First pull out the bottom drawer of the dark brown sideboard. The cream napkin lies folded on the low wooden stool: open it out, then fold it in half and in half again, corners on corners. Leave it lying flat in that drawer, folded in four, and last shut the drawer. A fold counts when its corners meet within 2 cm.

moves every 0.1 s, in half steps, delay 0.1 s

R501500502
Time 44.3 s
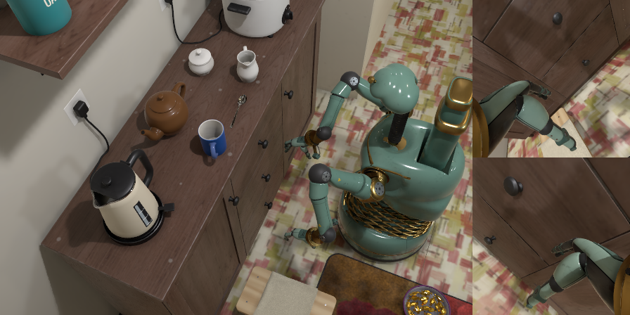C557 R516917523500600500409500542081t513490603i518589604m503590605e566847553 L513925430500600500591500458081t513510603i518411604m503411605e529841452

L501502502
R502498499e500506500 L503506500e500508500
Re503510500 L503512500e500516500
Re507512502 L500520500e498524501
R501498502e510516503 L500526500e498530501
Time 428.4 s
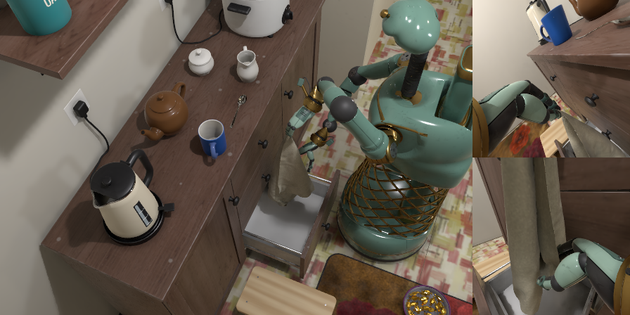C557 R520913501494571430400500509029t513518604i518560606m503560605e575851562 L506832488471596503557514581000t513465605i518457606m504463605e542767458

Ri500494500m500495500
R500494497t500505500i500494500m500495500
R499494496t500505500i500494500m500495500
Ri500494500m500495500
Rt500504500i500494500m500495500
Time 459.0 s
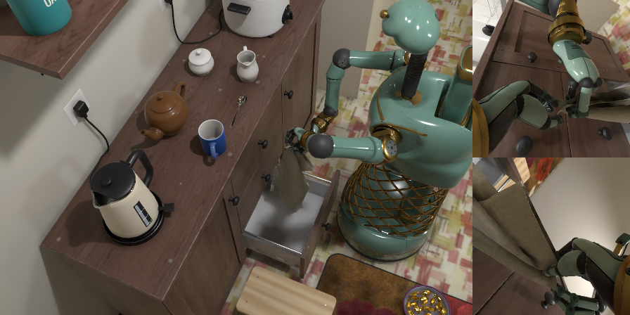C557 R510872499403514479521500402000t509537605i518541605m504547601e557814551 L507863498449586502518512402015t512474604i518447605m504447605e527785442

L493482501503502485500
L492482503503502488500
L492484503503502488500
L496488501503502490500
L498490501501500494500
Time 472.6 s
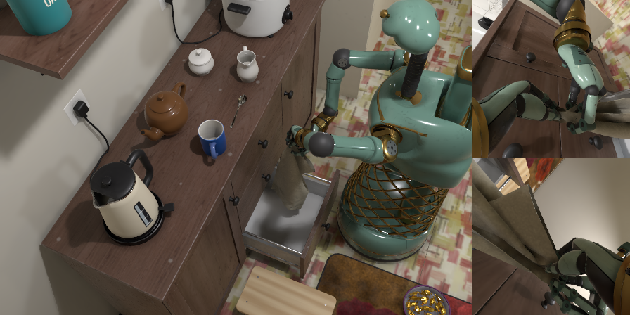C557 R510872499403514479521500402000t510543603i518550607m504561605e557814551 L508865500462592501518509402000t512467606i518458605m504459607e527784442

hold
Ri500503501m500503500
Rm500503500
hold
Ri500502500
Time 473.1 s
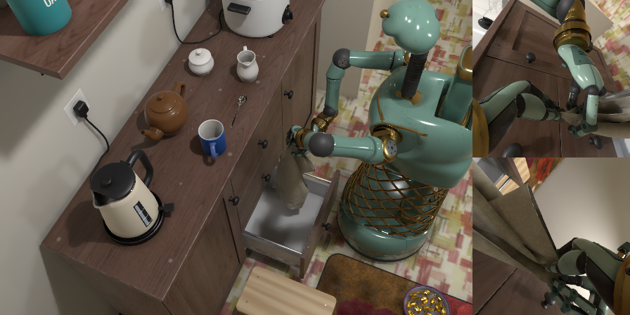C557 R510872499403514479521500402002t511545603i518553608m504566605e557814551 L508865500462592501518509402000t512467606i518458605m504459607e527784442

Ri500502500
Ri500502500
Ri500502500
R506498501i500502500
R508498501i500502500
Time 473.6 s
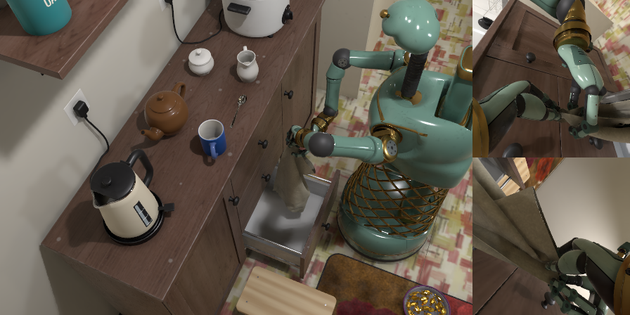C557 R510872499403514479521500402002t513547602i518557608m504567605e557814551 L508865500462592501518509402000t512467606i518458605m504459607e527784442

R512498503i500502500
R515500503i500502500
R521498504i500502500
R525498506i500502500
R525498506i500502500
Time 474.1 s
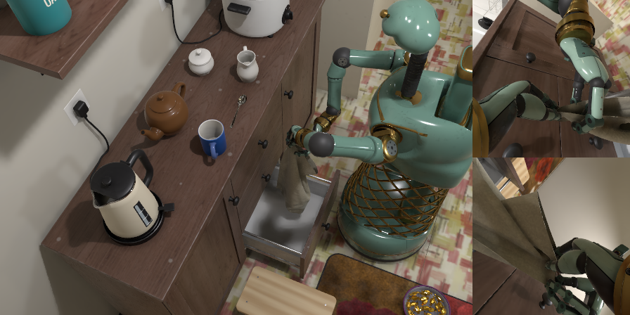C557 R513872500403514479521500402003t514548602i518560608m504567605e557813551 L508865500462592501518509402000t512467606i518458605m504459607e527784442

R525498506i500502500
R526498507i500502500
R525498506i500502500
R524498504
R521498504
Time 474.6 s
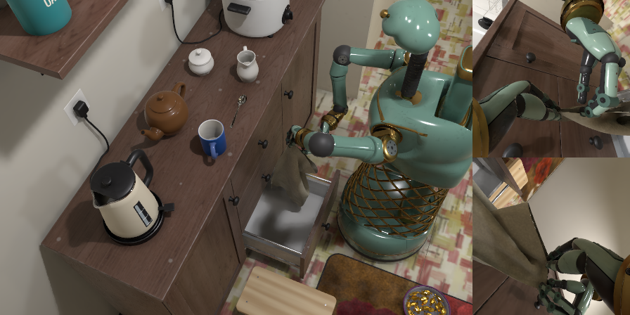C557 R519871501403514479521500402004t514549601i518563608m504567605e558813553 L508865500462592502518509402000t512467606i518458605m504459607e527784442

R500500500
hold
R499500498
hold
hold
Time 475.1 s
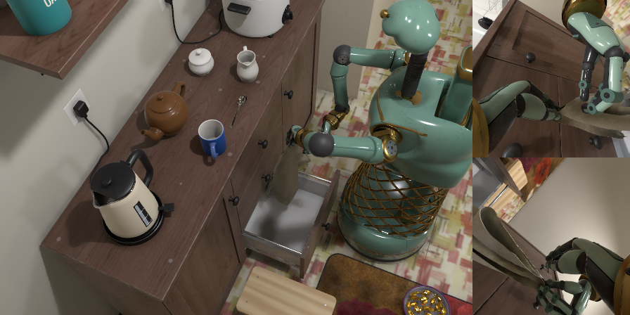C557 R520871501403514479521500402004t514549601i518564608m504567605e558813553 L508865500462592501518509402000t512468606i518458605m504459606e527784442

hold
hold
hold
hold
hold
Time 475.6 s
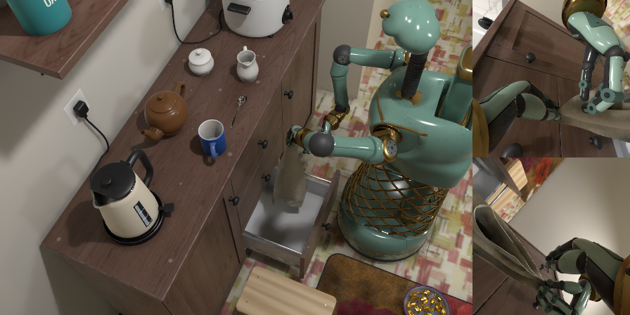C557 R520871501403514479521500402004t514549601i518564608m504567605e558813553 L508865500462592501518509402000t512468606i518458605m504459606e527784442

hold
hold
hold
hold
hold
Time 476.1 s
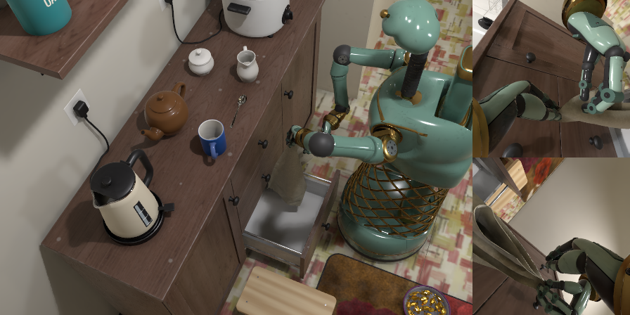C557 R520871501403514479521500402004t514549601i518564608m504567605e558813553 L508865500462592501518509402000t512468606i518458605m504459606e527784442

hold
hold
hold
hold
hold
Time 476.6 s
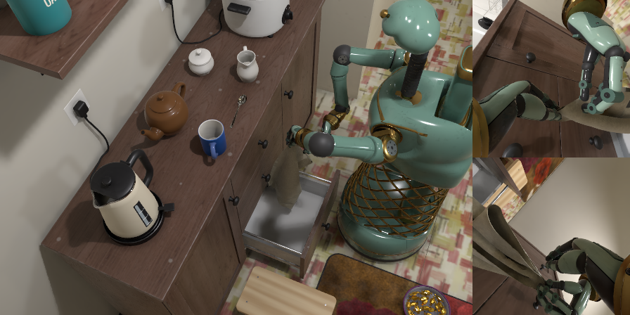C557 R520871501403514479521500402004t514549601i518564608m504567605e558813553 L508865500462592501518509402000t512468606i518458605m504459606e527784442

hold
hold
hold
hold
hold
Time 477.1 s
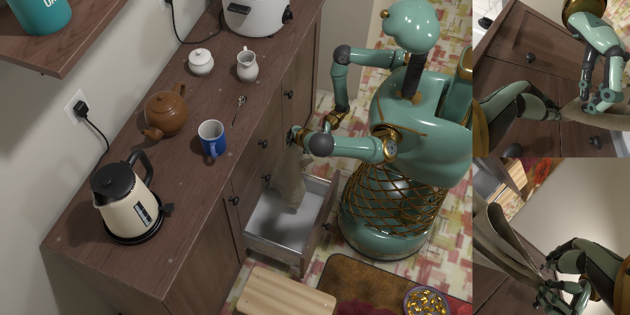C557 R520871501403514479521500402004t514549601i518564608m504567605e558813553 L508865500462592501518509402000t512468606i518458605m504459606e527784442

hold
hold
hold
hold
hold
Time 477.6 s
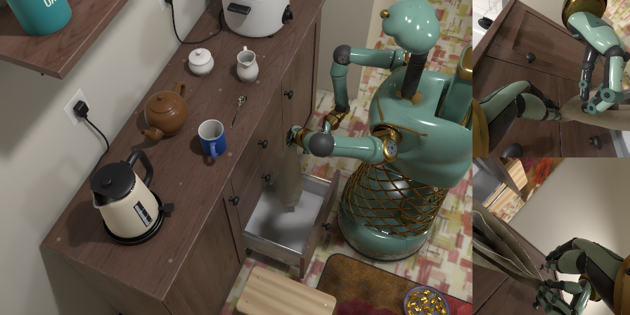C557 R520871501403514479521500402004t514549601i518564608m504567605e558813553 L508865500462592501518509402000t512468606i518458605m504459606e527784442

hold
hold
hold
hold
hold
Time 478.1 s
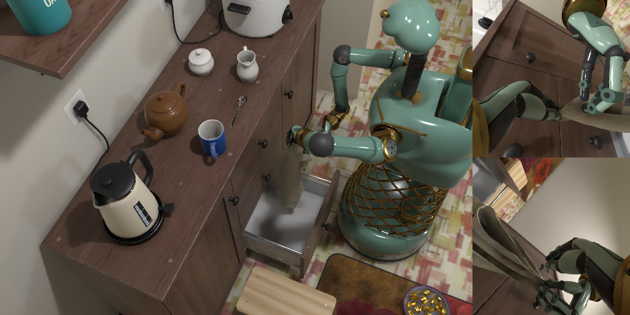C557 R520871501403514479521500402004t514549601i518564608m504567605e558813553 L508865500462592501518509402000t512468606i518458605m504459606e527784442

hold
hold
hold
hold
hold
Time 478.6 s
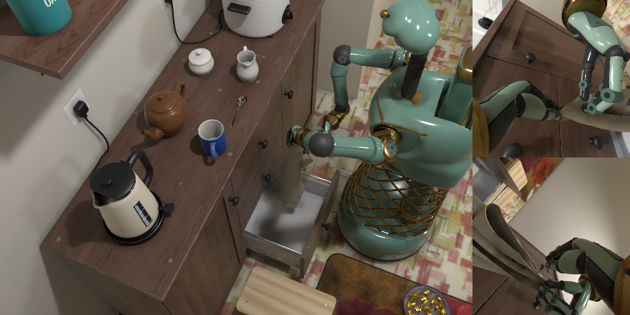C557 R520871501403514479521500402004t514549601i518564608m504567605e558813553 L508865500462592501518509402000t512468606i518458605m504459606e527784442

hold
hold
hold
hold
hold
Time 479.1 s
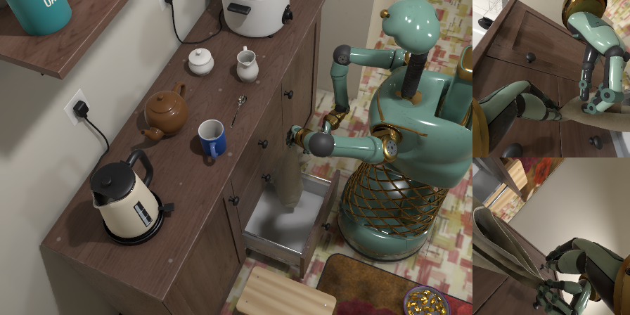C557 R520871501403514479521500402004t514549601i518564608m504567605e558813553 L508865500462592501518509402000t512468606i518458605m504459606e527784442

hold
hold
hold
hold
hold
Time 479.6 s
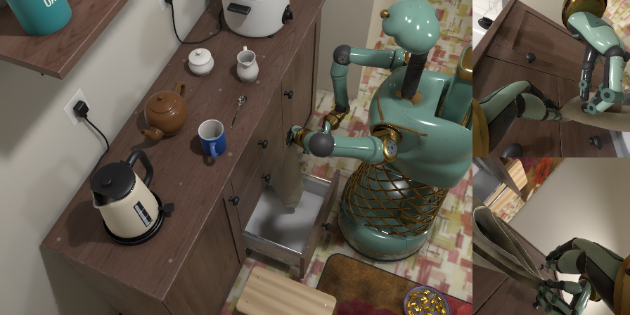C557 R520871501403514479521500402004t514549601i518564608m504567605e558813553 L508865500462592501518509402000t512468606i518458605m504459606e527784442

hold
hold
hold
hold
hold
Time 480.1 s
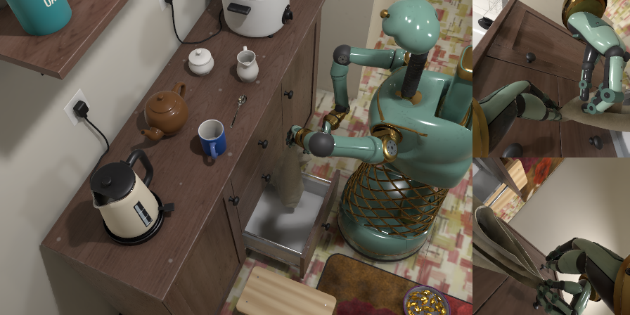C557 R520871501403514479521500402004t514549601i518564608m504567605e558813553 L508865500462592501518509402000t512468606i518458605m504459606e527784442

hold
hold
hold
hold
hold
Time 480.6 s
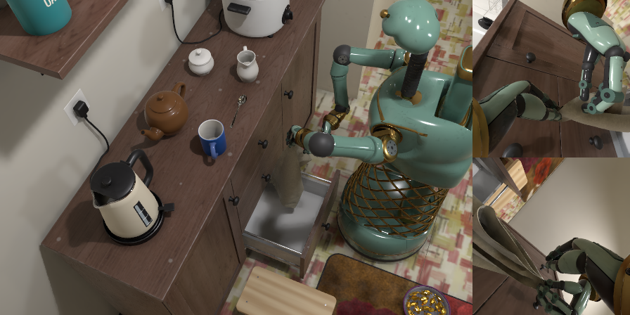C557 R520871501403514479521500402004t514549601i518564608m504567605e558813553 L508865500462592501518509402000t512468606i518458605m504459606e527784442

hold
hold
hold
hold
hold
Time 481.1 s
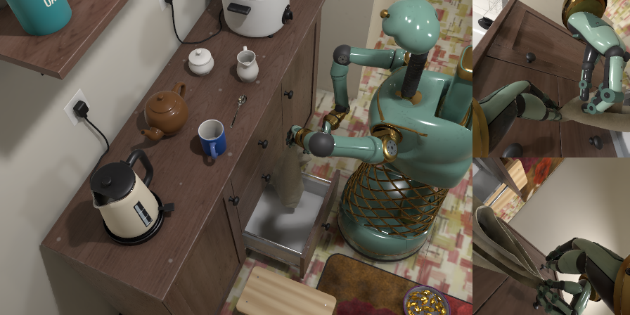C557 R520871501403514479521500402004t514549601i518564608m504567605e558813553 L508865500462592501518509402000t512468606i518458605m504459606e527784442

hold
hold
hold
hold
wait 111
R507500509498512491500t499495501i499487497m500493500
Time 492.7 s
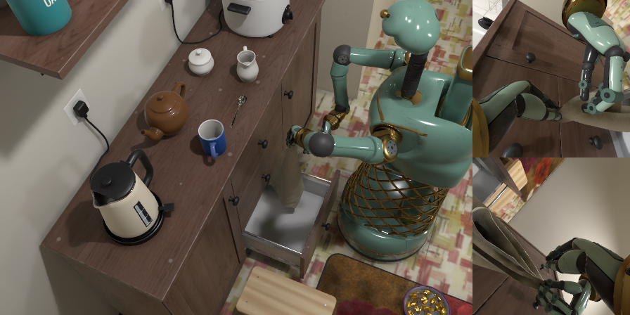C557 R520871501403514479521500402004t514549601i518564608m504567605e558813553 L508865500462592501518509402000t512468606i518458605m504460606e527784442

R514498517496526482500t499476504i499496498m500491500
R519498524497540474500t499467503i500503498m500498500
R522500528495550468500
R524500530496554465500t500484500
R525502531494554464500
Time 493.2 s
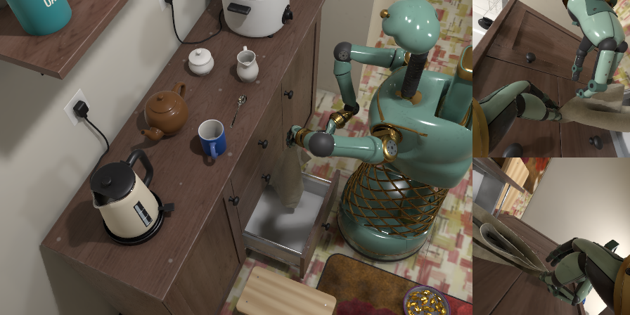C557 R524872507405532506492495400028t513522605i518562606m504563605e558811555 L508865500462592501518509402000t512468606i518458605m504460606e527784442

R522506531494554464500t500497500
R518508529491552466500
R513508523479550470500e504514515
R509508518467550478500e507528525
R507508515462548481500e509530528
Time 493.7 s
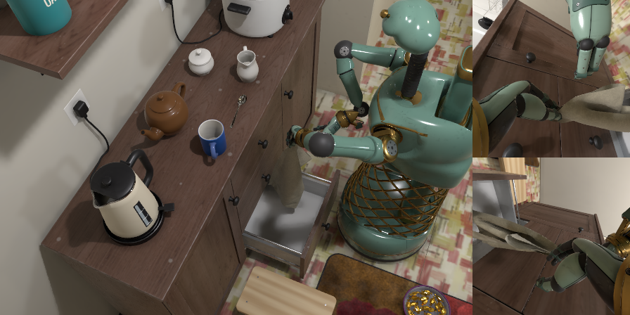C557 R530874516433562542445496417036t513515605i518564606m504564605e559811557 L508865500462592501518509402000t512468606i518458605m504460606e527784442

R507508515461548483500
R505508516461548483500
R504510515461548483500
R504510515461548483500
R506512513461546483500
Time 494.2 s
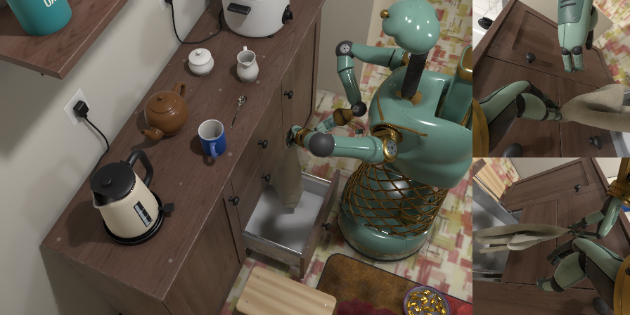C557 R532877520466586538412485455036t513515605i518564606m504564605e561818564 L508865500462592502518509402000t512468606i518458605m504460606e527784442

R506514513461546483500e519530528
R504514512461548483500e521534527
R505514509462548481500
R503514508459546484500
R507514505457542501500
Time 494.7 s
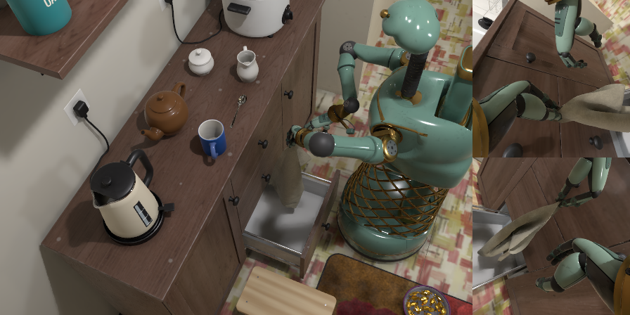C557 R534882522494599512400494503036t513515605i518564606m504564605e566825570 L508865500462592501518509402000t512468606i518458605m504460606e527784442

R509516505458540518500
R511518501459540525500
R510520497458538528500e544564511
R509522493458538531500
R508522491458540531500
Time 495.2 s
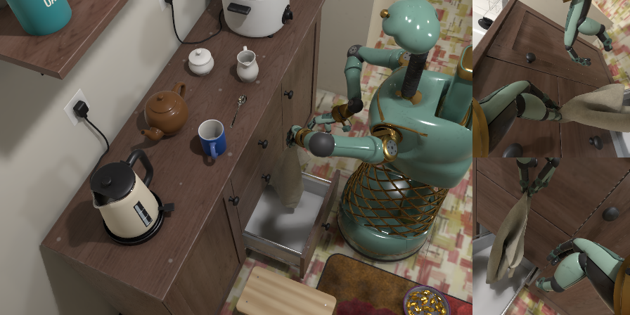C557 R535886521478595476410490543036t513515605i518564606m504564605e576838576 L508865500462592502518509402000t512468606i518458605m504460606e527784442

R509522488458540531500
R509522488456538532500
R507522487456538532500
R506520485460538529500
R502520486466532524500
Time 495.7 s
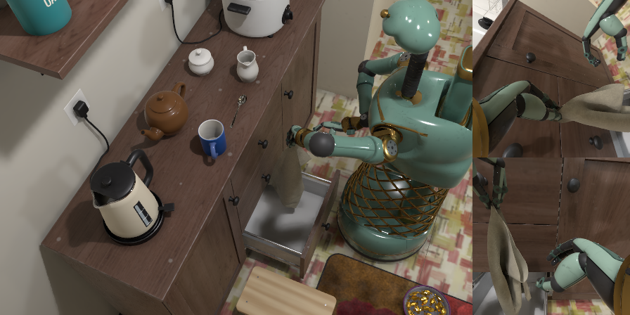C557 R536891517441569457436492576036t513515605i518564606m504564605e587854571 L508865500462592501518509402000t512468606i518458605m504460606e527784442

R497518487472524519500e523532464
R489518486484514512500
R482518486495504504500
R483514488
R488508491
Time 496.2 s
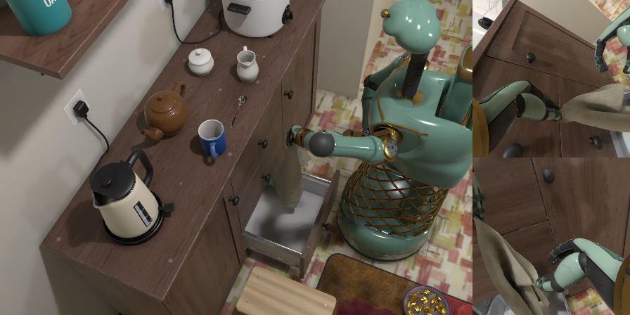C557 R533896513424550458452500588036t513515605i518564606m504564605e590862561 L508865500462592501518509402000t512468606i518458605m504460606e527784442

R495504497
hold
hold
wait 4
R498502497t500498500i500501500m500501500
R494504492m500502500
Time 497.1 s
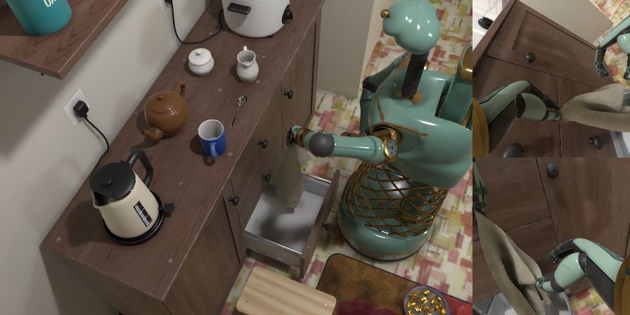C557 R531897512424550458451500587036t513515605i518564606m504564605e589862560 L508865500462592501518509402000t512468606i518458605m504460606e527784442

R491508489
R487510487
R483512485
R483512488
R485510491
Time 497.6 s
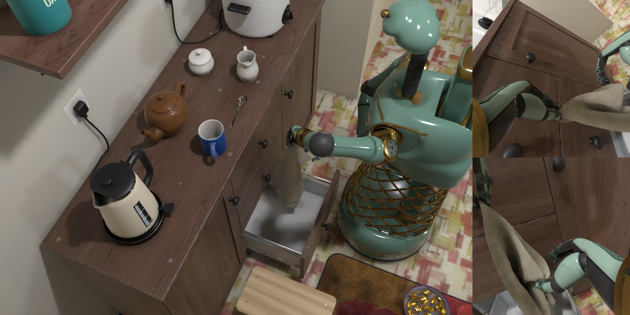C557 R527900509424550458451500587039t513513605i518565606m504566605e587863556 L508865500462592501518509402000t512468606i518458605m504460606e527784442

R488508494
R492506496
R495504497
R499502498
hold
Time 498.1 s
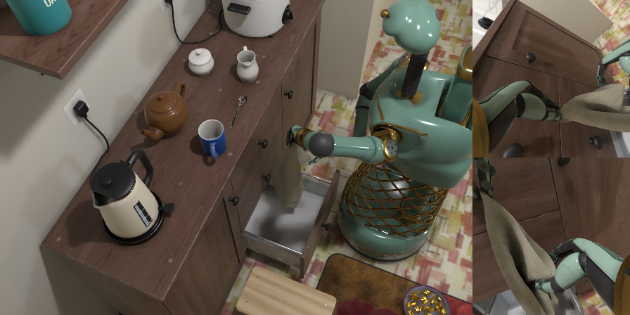C557 R524902507424550458451500587039t513513605i518565606m504566605e586863553 L508865500462592501518509402000t512468606i518458605m504460606e527784442

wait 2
Rt500506500i500493500m500495500
hold
Ri500493500m500495500
Rt500505500i500492500m500495500
Rt500505500i500493500m500495500
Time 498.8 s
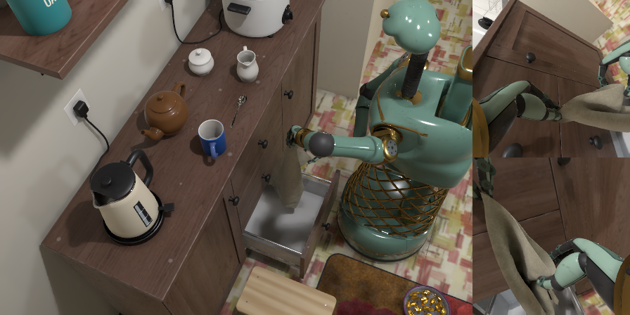C557 R524902507424550458451500587028t513519605i518557606m504561605e586863552 L508865500462592501518509402000t512468606i518458605m504460606e527784442

Rt500505500i499492499m500495500
Rt500505500i499492499m500495500
Rt500505500i500493500m500495500
Rt500505500i500495500m500495500
Rt500506500i500494500m500494500
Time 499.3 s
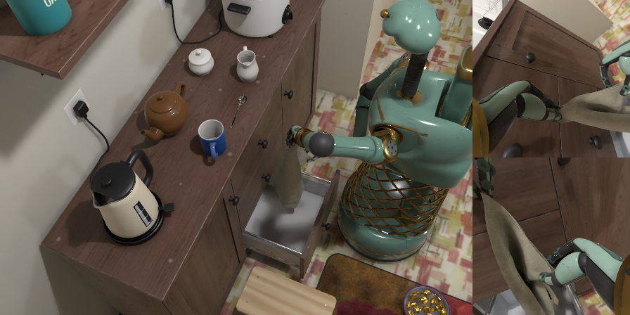C557 R524902507424550458451500587011t513526605i518546606m504553606e586863552 L508865500462592501518509402000t512468606i518458605m504460606e527784442

Rt500506500i500494499m500494500
Rt500506500i500495499m500494500
Rt500506500i500496499m500494500
Rt500508499m500494499
Rt500509499m500494500
